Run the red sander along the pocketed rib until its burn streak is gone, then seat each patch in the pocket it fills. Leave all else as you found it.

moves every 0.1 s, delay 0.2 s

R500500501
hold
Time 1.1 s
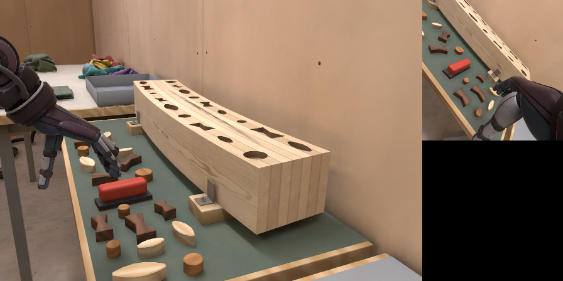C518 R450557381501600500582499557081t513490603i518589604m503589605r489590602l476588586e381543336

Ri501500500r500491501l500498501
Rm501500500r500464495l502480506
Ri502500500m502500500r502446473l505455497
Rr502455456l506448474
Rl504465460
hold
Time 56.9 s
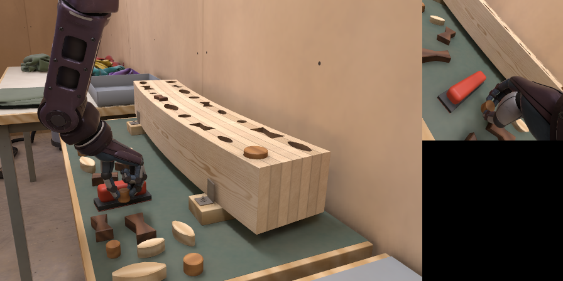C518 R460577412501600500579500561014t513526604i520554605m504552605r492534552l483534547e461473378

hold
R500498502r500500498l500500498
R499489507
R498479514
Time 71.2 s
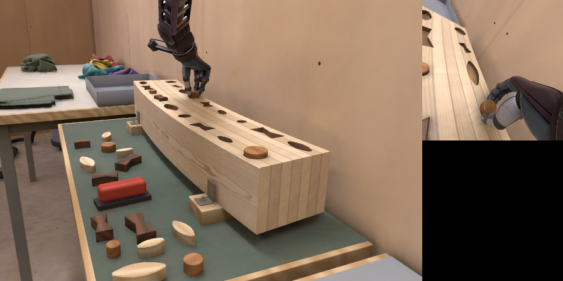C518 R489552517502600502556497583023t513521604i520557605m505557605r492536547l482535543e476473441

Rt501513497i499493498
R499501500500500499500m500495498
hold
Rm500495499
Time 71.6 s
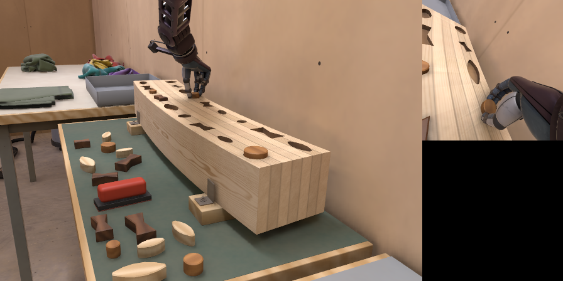C518 R489552517502600502556497582023t513521604i520557605m505557605r492536547l482535543e476473441

hold
Rt500506499i499497499m500498499
Rt500499500i500499500m500500499
R500498499t500498500i500502500m500502500
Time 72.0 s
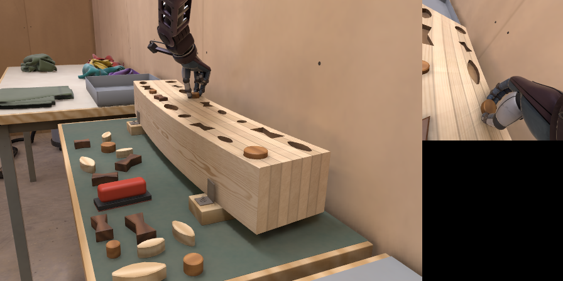C518 R489552517502600502556497583023t513521604i520557605m505557605r492536547l482535543e476473441

R500494499t500496500i500504500m500504500
R496487497t500490500i500511500m500511500r500500501l500500501
R489481494500498500500t500489500i500512500m500511500r500499504l501498502
R480479490500494500500i500509500r500499503l500498504
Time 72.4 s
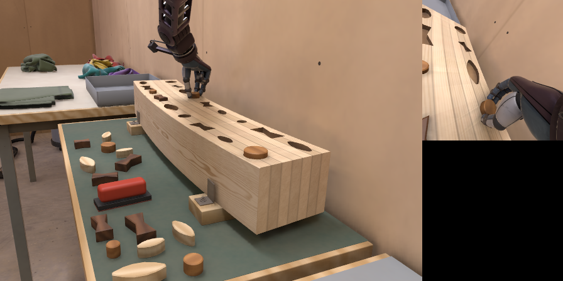C518 R490551517502600502556497582029t512518604i520560605m505560605r492536547l482535543e477471440

R472481485500489500500t500496500r500498505l500499503
R466484482500485500500i500501500r500500503l500500502e504487481
R462488481499482500500r500500503l500501503
R460493481499481500500r500500502
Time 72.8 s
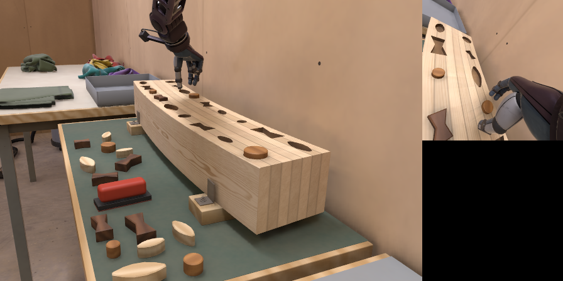C518 R481543512502600502547497588049t512508604i520570605m505570605r492534552l482533546e479466432

R459498480499481500500
R459504480499481501500r500500501l500500501
R461512481499481501500r500500501
R464520483499481500500l501499501e499509498
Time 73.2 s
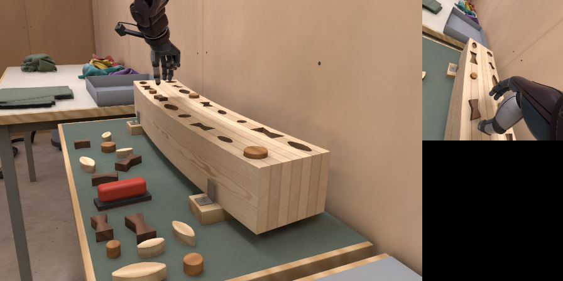C518 R465540505502600502522497597050t512508604i520570605m505570605r492534554l482534549e479465426

R468527484499482500500e498513502
R472534487499482501500e497518505
R477539489499481501500e496521508
R483541492500481500500e495521512
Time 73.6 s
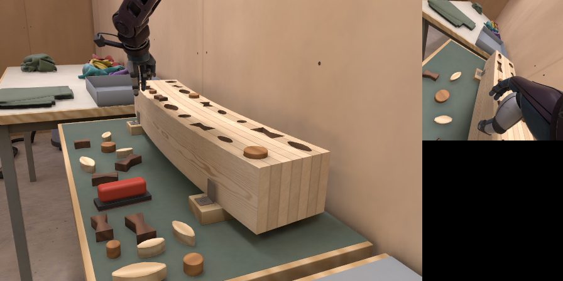C518 R451550498502600501495499600050t512508604i520570605m505570605r492534555l482533550e478471426

R488544494500481500500e494520517
R492542496500483500500
R495537497499485500500
R497531498499488500500
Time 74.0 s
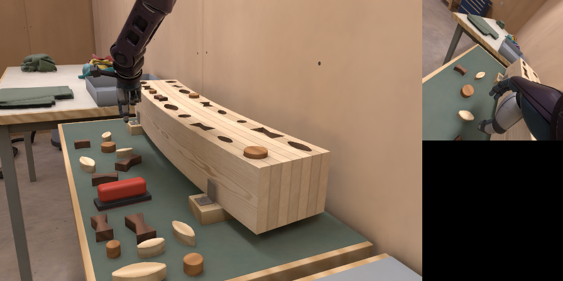C518 R445567495501600501468499595050t512508604i520570605m505570605r492534555l482533550e476479433

R497525500500492500500
R498517500500495500500
R498508500
hold
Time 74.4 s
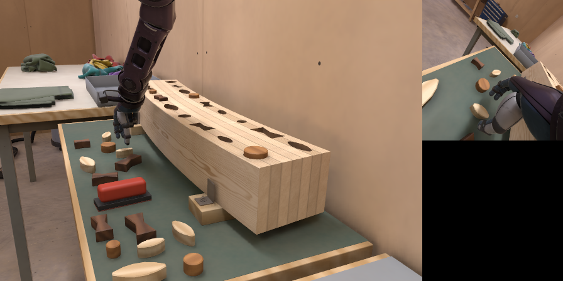C518 R443580495500600501454499589050t512508604i520570605m505570605r492534555l482533550e473485438

R499500500
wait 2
R499500500
R499505500t500512500i500488500m500488500
R500513501500501500500
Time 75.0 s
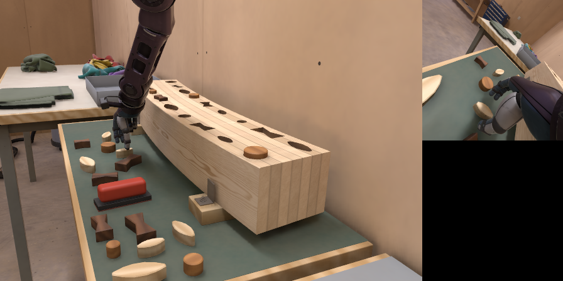C518 R443581495500600501453500588050t512508604i520570605m505570605r492534555l482533550e473485439

R500515501t500512500i500488500m500488500
R499510500t500511500i500489500m500489500
R499504500t500509500i500495500m500496500
Rt500504500i500494500m500495500
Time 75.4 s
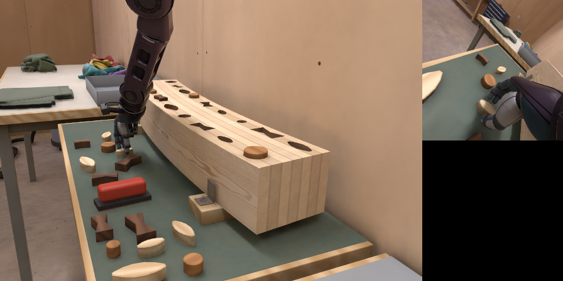C518 R443586495500600500454500589026t512520605i520558605m505558605r492534555l482533550e471490439

R499500501t500499500i500499500m500499500
Rt501512496i499492498m500493498r500500499l500500499
R499497500t503526489i498487495m500488494r500500497l500500498
R499492500t504533484i497484493m499485492
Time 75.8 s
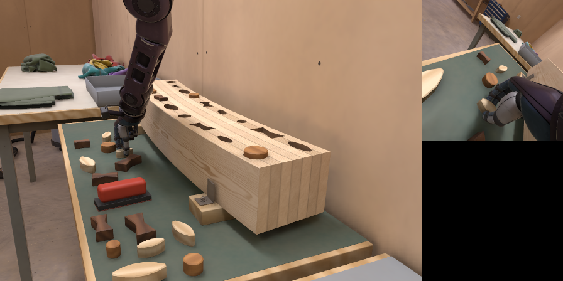C518 R443586495500600501454500589017t512523605i520553606m505553605r492534555l482533550e471490439

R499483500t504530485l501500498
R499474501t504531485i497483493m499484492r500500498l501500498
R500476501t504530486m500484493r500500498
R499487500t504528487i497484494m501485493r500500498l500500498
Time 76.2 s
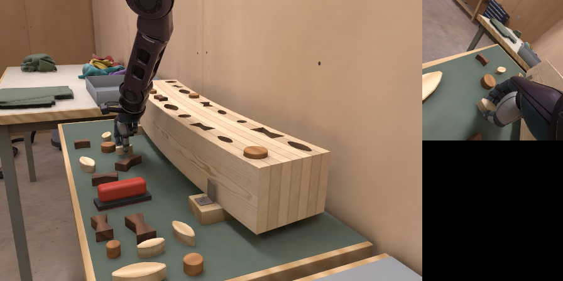C518 R443582495500600501454499589012t512527604i520552605m504552605r492534552l483533548e473485438

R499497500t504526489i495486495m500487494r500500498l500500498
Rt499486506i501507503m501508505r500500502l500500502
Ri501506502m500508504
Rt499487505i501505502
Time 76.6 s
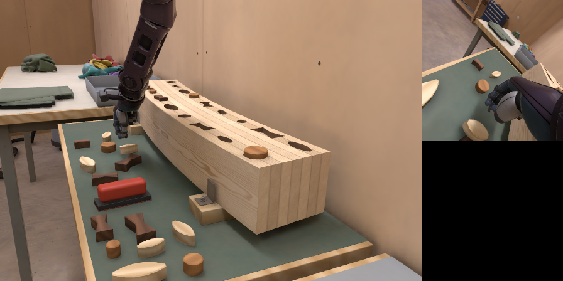C518 R443577495500600501454500589000t514542599i519545603m505543601r492534550l483533545e474482438

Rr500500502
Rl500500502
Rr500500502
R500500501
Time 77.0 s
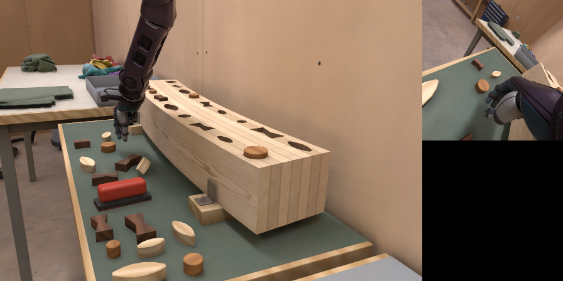C518 R443577495500600501454500589010t512528604i520551606m505550605r492534553l483533548e474482438

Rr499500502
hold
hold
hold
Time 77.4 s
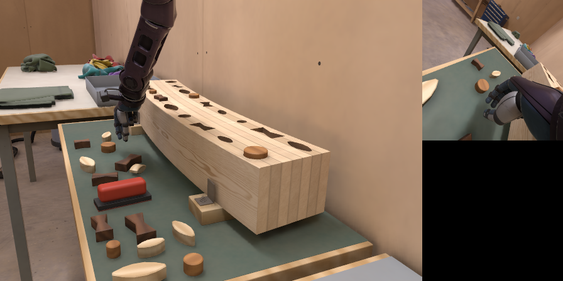C518 R444577496500600501454500589010t512528605i520551606m505551605r492534555l482533550e474482439

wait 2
Rt500496501i500506501m500498498
Rt500484502i499518502m499489488
Rt500471501i497529501m499484472
Rt500467498i494531497m500488464
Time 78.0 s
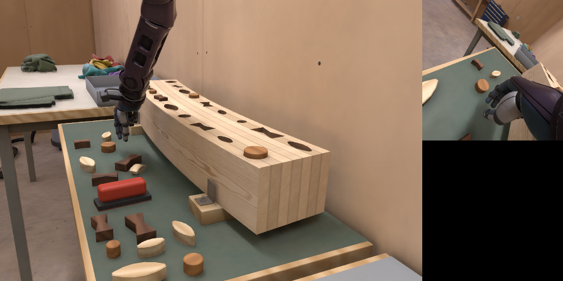C518 R444577496500600501454500589012t512526605i520554606m505549604r491534556l482533550e474482439

Rt500475497i494522496m501497471
Ri495511497m501501484
hold
Rm500500498
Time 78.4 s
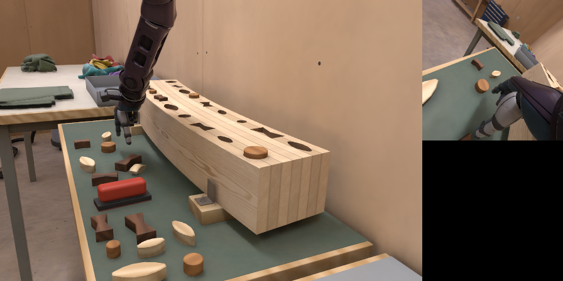C518 R444577496500600501454500589055t512493604i514585605m505536566r491534556l482533550e474482439

R499498499t500504501i499495501
R502492494t501508501i500489501
R505485487500502501500t500508501i500495501
R508481482501507503500t500506500i500499499
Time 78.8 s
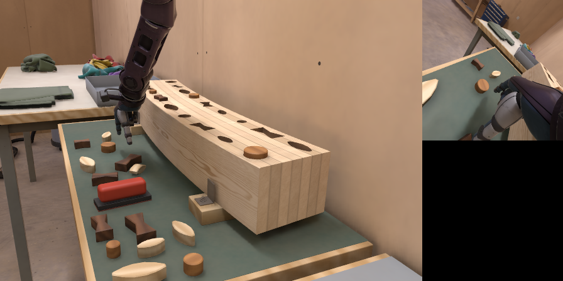C518 R444576495500600501454500589055t512492604i513584605m505536563r491534556l482533550e475481438

R510479479502513506500t500504500i500499499
R511478477502517507500t500503500
R512479475501518508500t500505501i500496501r500500499
R513482474500518508500t501517500i501485501m500500498r500500498l500500498
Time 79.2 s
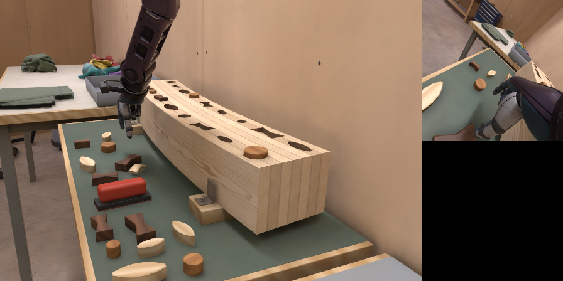C518 R448569487495600503466496594045t513500605i513578605m505536563r491534556l482533550e477477422

R515487473500518509500t500505500i500494500m500500499r500500499l500500499
R515499473499518509500t501513499i501486499m500500498r500500498l500500499
R514510473499518509500t499491499i499509499m500500501r500500501l500500501
R511522479498518509500
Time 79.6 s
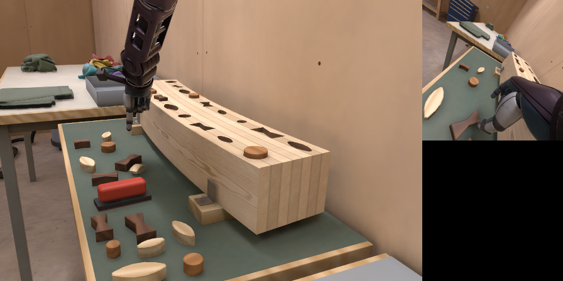C518 R453562476484599506492492599029t513510605i513568606m505536561r491534554l482533549e475474404

R508529485498518508500
R505531492498516508500t500495500
R502529495498514507500
R500524498498511505500
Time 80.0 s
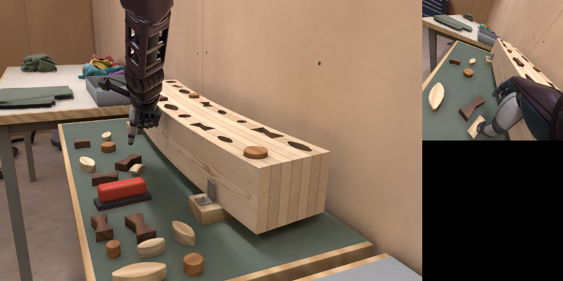C518 R457572467474596509519496598040t512503604i512576605m505536562r491534555l482533550e469484397

R499520499499507503500
R499513500
R499506501500501500500
hold
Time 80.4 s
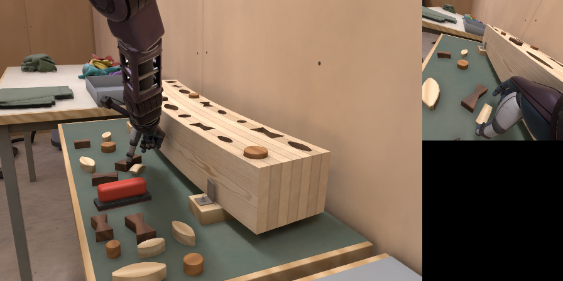C518 R457582466468594511532499595042t513502605i512577605m505536562r491534555l482533550e466491397

hold
hold
R500509501
R501518501
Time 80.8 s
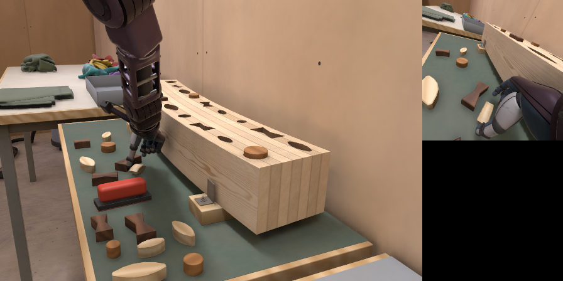C518 R457582466468594511532499595042t513502605i512577605m505536562r491534555l482533550e465491397

R501517501
R500509501
R499504501
hold
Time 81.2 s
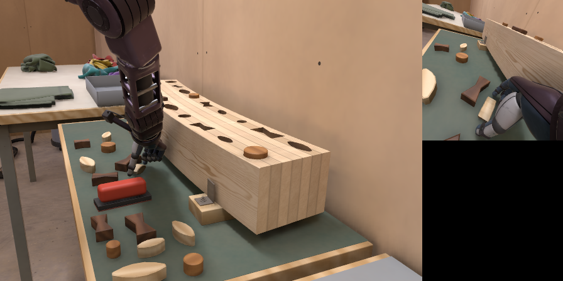C518 R458588466468594512532499595042t513502605i512577605m505536562r491534555l482533550e464496399

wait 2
Rt500511500i500489500
hold
Rt500507500i500494500
Rt500504500i500497500m500500499
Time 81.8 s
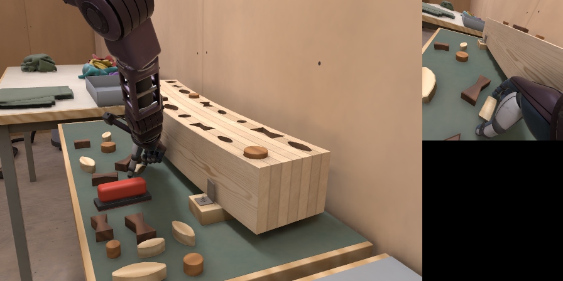C518 R458589467468594511532499595031t513509605i512569606m505536562r491534555l482533550e464496399

Rt500508499i501492499m500500498r500500498l501500498
Rt501512498i502488498m500500497
Rr500500497
Rt501513498i501487498m500500497l501500498
